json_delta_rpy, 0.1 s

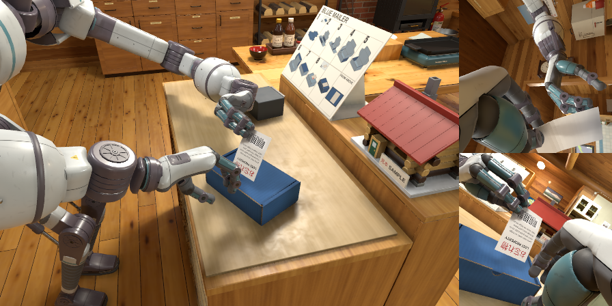R 644 -363 900, 45 20 -87, 79 35 49, 30, tips 22 32 153, 30 83 155, 6 83 154. L 715 -223 970, 45 -89 -12, 71 43 -55, 0, tips 21 -53 152, 30 -69 154, 6 -69 154. Base. Camera 675 -920 1388, -1 82 -57, 100 0 -1

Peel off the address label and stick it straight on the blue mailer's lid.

{"left": {"position": {"x": 0.1, "y": -1.6, "z": -0.6}, "rotation": {"roll": 0.0, "pitch": -0.4, "yaw": 0.0}}}
